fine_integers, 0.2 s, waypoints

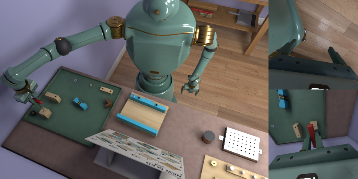R 557 -581 997, 0 0 -100, 99 -14 0, 15. L 21 302 416, 0 0 -100, 0 100 0, 110. Base. Camera 946 33 1871, -52 -12 -85, -17 99 -3
55670,-58095,99731,23640,20630,-33,1484,2140,30197,41598,10,-31394,-10,11000,0,0,0

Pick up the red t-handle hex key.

54007,-54323,101731,20849,23449,-27,0,2063,30296,41513,21,-31402,-6,11000,-1,-3,1
